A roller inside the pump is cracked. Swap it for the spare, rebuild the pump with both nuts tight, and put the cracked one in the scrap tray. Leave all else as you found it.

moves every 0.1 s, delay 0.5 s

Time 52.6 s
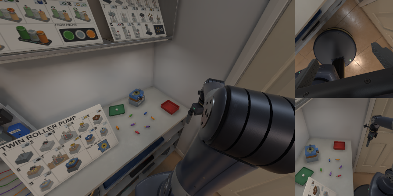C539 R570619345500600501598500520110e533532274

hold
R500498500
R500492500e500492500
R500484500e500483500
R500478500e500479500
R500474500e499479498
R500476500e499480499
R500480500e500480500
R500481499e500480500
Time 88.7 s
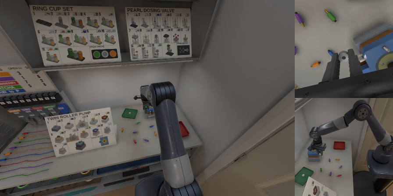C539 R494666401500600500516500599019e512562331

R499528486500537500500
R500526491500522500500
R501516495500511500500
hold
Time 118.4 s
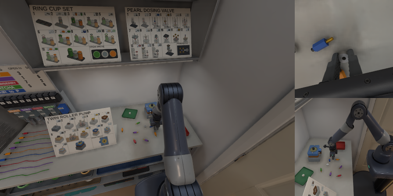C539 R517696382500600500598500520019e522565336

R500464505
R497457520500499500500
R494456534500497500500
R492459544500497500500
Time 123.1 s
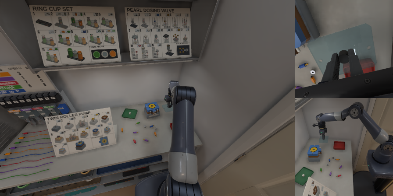C539 R551668419499600500596501530020e540574342

hold
hold
R499509499
R499518500
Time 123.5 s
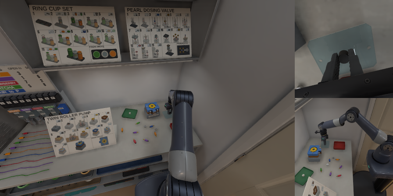C539 R552686419500600500596500529020e542583347

R500517500
R500510499
R500505498
hold
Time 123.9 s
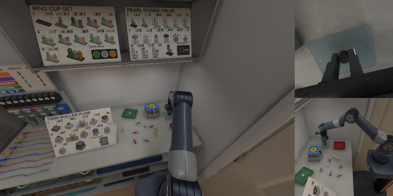C539 R552689419500600500596500529020e542584348

hold
R500499499500500500500
hold
hold
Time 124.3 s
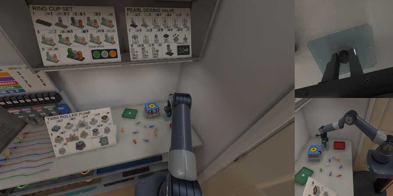C539 R552694419500600500596500529020e542588349

hold
R500499499500500500511
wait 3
R500494499
R500481499
R496468499
R485459497
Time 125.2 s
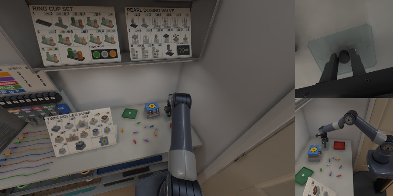C539 R552694419500600500596500529031e542588349

R472458495
R461463494500499500500
R455468494
R454469494
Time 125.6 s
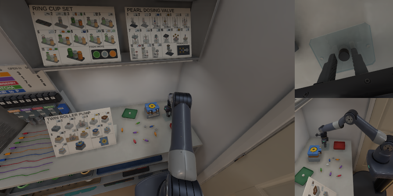C539 R552689419500600500596500529031e541583347

R455470494
R455472493
R461481494
R475500496
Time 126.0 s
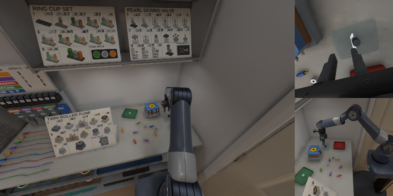C539 R538672417500600500595500530031e532572342

R488511498
R496509499
hold
hold
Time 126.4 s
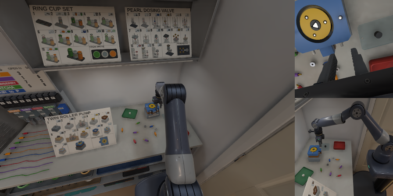C539 R518660415500600500595500530031e523566337

R501503499500500500506
R501509500
R501514500
R501516499
